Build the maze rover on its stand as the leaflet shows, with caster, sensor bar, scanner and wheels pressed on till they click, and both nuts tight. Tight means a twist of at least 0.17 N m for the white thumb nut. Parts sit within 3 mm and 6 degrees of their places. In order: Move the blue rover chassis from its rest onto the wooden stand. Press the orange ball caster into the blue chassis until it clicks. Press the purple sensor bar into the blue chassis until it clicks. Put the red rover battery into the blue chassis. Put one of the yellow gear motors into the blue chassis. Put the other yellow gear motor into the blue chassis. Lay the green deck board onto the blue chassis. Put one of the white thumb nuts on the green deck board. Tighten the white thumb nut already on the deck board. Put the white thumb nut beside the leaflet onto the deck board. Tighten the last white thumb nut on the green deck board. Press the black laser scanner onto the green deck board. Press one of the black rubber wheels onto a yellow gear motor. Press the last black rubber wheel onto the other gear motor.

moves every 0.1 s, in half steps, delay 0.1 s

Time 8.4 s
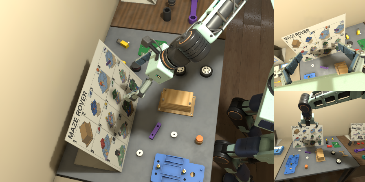C559 R479708386435575514526504597138e586640436

R524480525493504495500e541484502
R526478522493502495500e543486502
R527478520493502495500e545486501
R529478518493502495500e546484497
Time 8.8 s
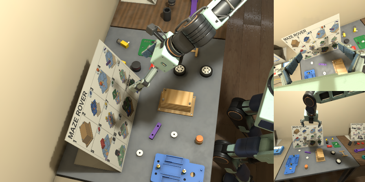C559 R484704391438578511528508596138e595637437

R531478516493502495500e548484495
R531478516491500495500e549484490
R530478512491500495500e549484487
R529480508491502495500e546484481
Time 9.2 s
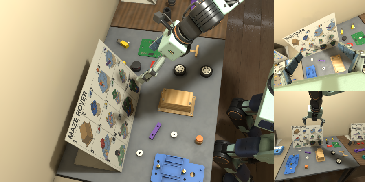C559 R492698395441580506529514595138e609633436

R529482504491502495500e545484475
R526482500491500497500e544484471
R524486496491500497500e540486468
R521488495491500497500e535486464
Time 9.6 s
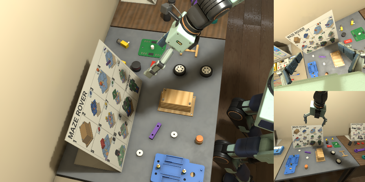C559 R497694395443582501529519594138e616630432

R517492493491500497500e530486461
R513496492491500497500e526488460
R511498490490500498500e520490459
R504500489490502498500e516490457
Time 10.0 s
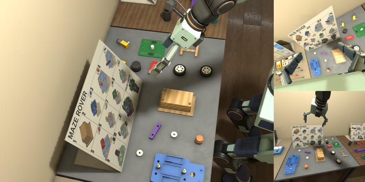C559 R501693393444583496530525592138e624628423

R500504490490502498500e509490456
R496508488490502500500e504492457
R493512493490502500500e500494458
R487514496488504500500e492494461
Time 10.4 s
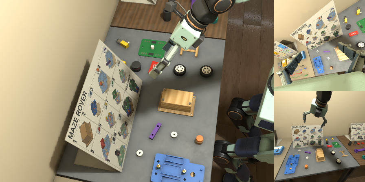C559 R501694391445583490532532589138e626626414

R484516498488506500500e486494464
R480518503488506500500e483496466
R477520508486506502500
R474520512486508502500e476500475
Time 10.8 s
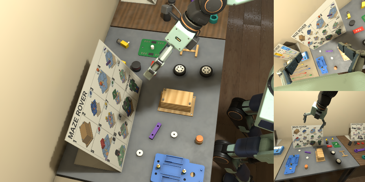C559 R497698391444582484536540584138e623624406

R474520514488508502500
R473522520488510502500
R473524522486510502500
R486558512495504493500
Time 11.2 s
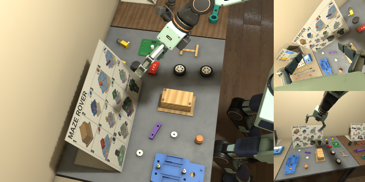C559 R491702394442579480541549577138e617624401

R512614488510494472500e431508482
R534646471518486457500
R532616443516480459500
R515550403508478471500
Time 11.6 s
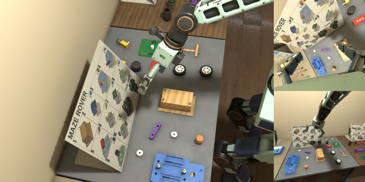C559 R495729388465592483544532584138e599627396

R508512383507480477500
R510506383507482479500
R514506395507484483500e469516456
R519504402508486485500
